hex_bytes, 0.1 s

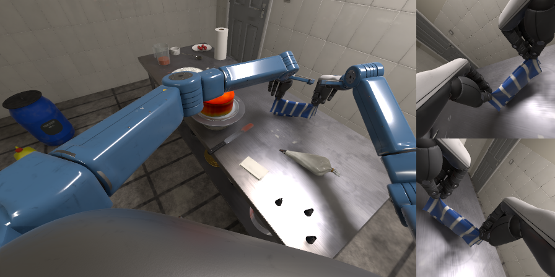R 566 520 722, 5 99 13, 14 -14 98, 0, tips 20 55 177, 29 72 178, 6 70 178, -18 70 173, -39 73 155. L 392 521 775, 5 99 13, -48 14 -87, 0, tips 21 -57 177, 30 -74 179, 6 -71 178, -18 -70 173, -39 -73 155. Camera 653, 0 75 66, 100 0 0

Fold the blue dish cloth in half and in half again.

800800800800800800FFF800800800800800800800800800800800800800800800800800800800800800FFF800800800800800800800800800800800800800800800
